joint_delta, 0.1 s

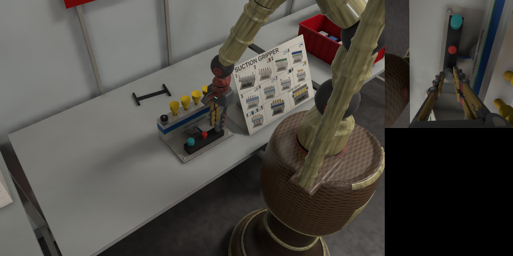R joints -19 -1 42 115 0 23 106, 397 124 87, 0 0 -100, 100 4 0, 24. Torso joints 284. Base. Camera -195 831 1018, 50 -48 -72, -70 -72 -1

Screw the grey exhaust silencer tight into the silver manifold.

R502503496500513503771495 B500500500
